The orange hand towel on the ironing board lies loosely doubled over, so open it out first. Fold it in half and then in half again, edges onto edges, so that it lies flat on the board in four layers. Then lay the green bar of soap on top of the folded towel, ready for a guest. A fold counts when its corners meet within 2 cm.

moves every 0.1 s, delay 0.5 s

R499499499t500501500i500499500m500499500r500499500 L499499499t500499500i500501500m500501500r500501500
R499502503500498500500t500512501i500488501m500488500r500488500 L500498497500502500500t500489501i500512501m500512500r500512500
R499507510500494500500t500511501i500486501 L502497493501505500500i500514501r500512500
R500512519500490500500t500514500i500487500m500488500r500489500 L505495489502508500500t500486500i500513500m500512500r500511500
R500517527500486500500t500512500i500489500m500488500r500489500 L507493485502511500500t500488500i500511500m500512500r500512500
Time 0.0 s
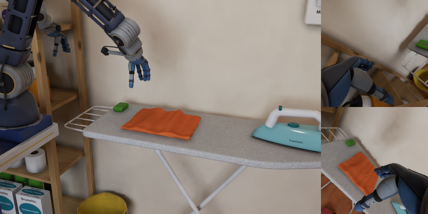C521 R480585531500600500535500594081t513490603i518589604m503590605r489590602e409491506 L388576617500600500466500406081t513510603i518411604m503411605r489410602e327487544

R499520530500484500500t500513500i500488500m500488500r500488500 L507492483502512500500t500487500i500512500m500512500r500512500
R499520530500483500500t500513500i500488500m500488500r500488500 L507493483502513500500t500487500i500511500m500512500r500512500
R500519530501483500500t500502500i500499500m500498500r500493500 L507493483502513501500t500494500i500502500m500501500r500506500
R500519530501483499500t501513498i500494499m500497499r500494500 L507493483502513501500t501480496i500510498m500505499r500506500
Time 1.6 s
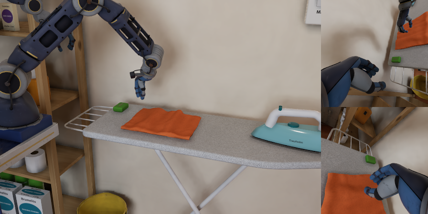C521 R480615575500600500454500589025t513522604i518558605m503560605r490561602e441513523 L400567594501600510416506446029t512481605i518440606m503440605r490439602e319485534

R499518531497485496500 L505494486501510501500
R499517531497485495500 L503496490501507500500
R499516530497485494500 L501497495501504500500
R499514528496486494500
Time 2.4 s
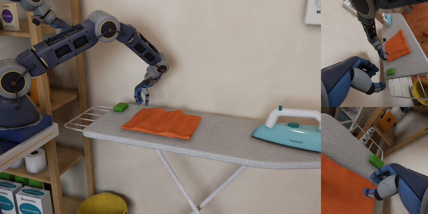C521 R480632604508600495418509556028t513519605i518559605m503560605r490561602e449538548 L406562583504599513403507477030t512482604i518440606m503440605r490439602e316485531

hold
hold
R499499499
hold
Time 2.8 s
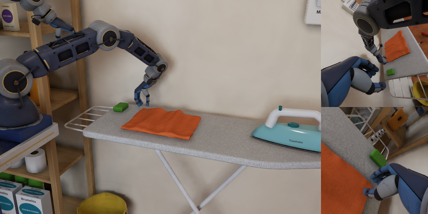C521 R480637612515599492411517543028t513519605i518559605m503560605r490561602e447548558 L406562583504599514403507478030t512482604i518440606m503440605r490439602e316485531

R499498499 L499499498
hold
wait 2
R499500499
R499503498
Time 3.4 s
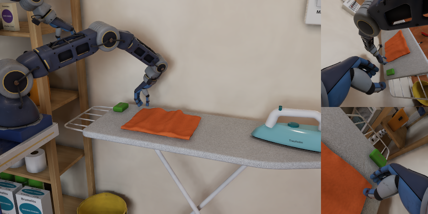C521 R480637613515598492411517542028t513519605i518559605m503560605r490561602e446549559 L406562583504599514403507478030t512482604i518440606m503440605r490439602e316485531

R498505498
R498504499
R498504499
R499505499
R499505499
R498504499
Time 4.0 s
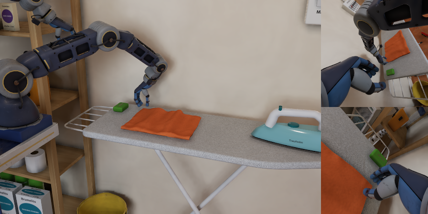C521 R480638613515598492411517542028t513519605i518559605m503560605r490561602e447549559 L406561582504599514403507478030t512482604i518440606m503440605r490439602e316485531

R498504499
R499504499
R499504499
R499504499
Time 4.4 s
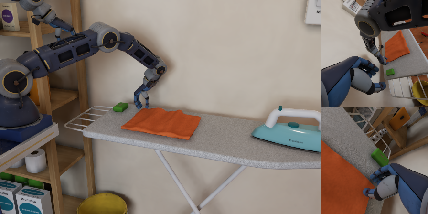C521 R480641612515598492411517542028t513519605i518559605m503560605r490561602e447550559 L406561582504599514403507478030t512482604i518440606m503440605r490439602e316485531

R499505500
R500505500
R500499499
Ri499502500
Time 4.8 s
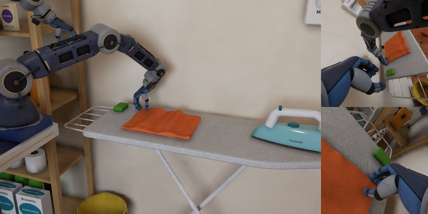C521 R479643612515598492411517542028t513519605i518559605m503560605r490561602e447551559 L406561582504599514403507478030t512482604i518440606m503440605r490439602e316485531

Ri500501500
hold
Rt499500499
hold
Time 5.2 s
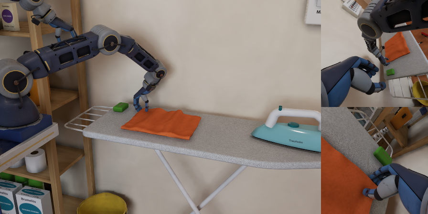C521 R479644612515599492411517542028t513519605i518558605m503559605r490561602e447552559 L406561582504599514403507478030t512482604i518440606m503440605r490439602e316485531

R499499499501500500500
R501498498503500505500
R503498497505500509500t500502500i500498500m500498500r500497500
R501499497504500506500t501509498i500495499m500497499r500494500
R498499499t500503501i500496500m500496500r500496500
R497499501t500502501m500497500
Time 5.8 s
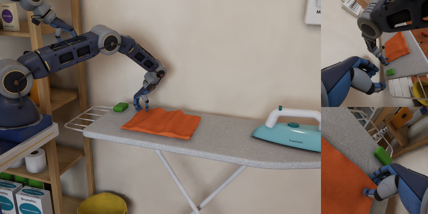C521 R479644612515598492411517542028t513519604i518559605m503560605r490561602e447552559 L406561582504599514403507478030t512482604i518440606m503440605r490439602e316485531

R497499501t501506499i500497500m500498500r500497500
R497499500t503525490i499486495m500493497r500495500
R496499500t505538480i499478491m500488495r500495500
R496499501t505533481i499480491m500488496r500496500
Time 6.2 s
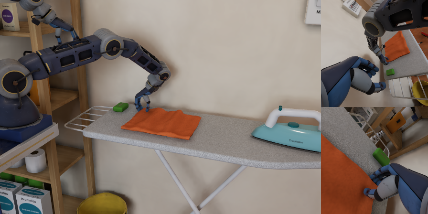C521 R480644612507600497410508543024t512521604i518557605m503558605r490558602e450555556 L406561582504599514403507478030t512482604i518440606m503440605r490439602e316485531

R497499501r500497500
R497499500t504526483i498480490m501492497r500497500
R497498500t503527482i497478490m501491496r500496500
R497498501m501490496
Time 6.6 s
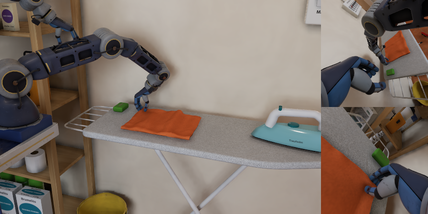C521 R479644612507600497410507543010t514530602i517551604m503554604r490554602e450555557 L406561582504599514403507478030t512482604i518440606m503440605r490439602e316485531

R497499501t503528482i497477490r500497500
Rt504528481i498476489m500490496
Rt504529481i498476488m500490496r500498500
Rt504530480i498475488m501489496r500498500
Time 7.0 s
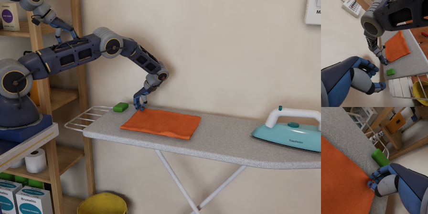C521 R478644613507600497410507543000t515538600i520550604m503548603r490549602e450554557 L406561582504599514403507478030t512482604i518440606m503440605r490439602e316485531

hold
Rt504531479i498474487m501489495r500498500
R499498499
R501494497
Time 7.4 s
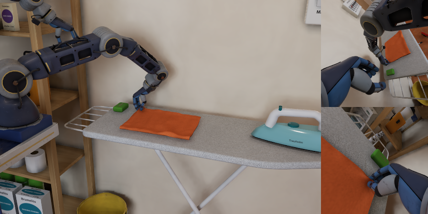C521 R477644613507600497410507543000t514538601i518550605m503547603r490545603e449554557 L406561582504599514403507478030t512482604i518440606m503440605r490439602e316485531

R503490494m500489494
R505484492
R507480490
R508479490
